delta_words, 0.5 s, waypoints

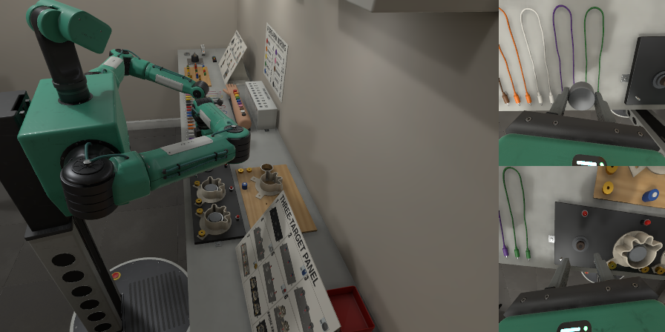R -162 788 1094, 0 100 -1, 48 -1 -87, 47. L -207 816 1309, 0 100 0, 0 0 -100, 49. Base. Camera 900, 2 62 78, 100 -3 0

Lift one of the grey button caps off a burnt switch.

R down 46 tipaway 0 close 7 L up 1 near 1 close 10 B500500500
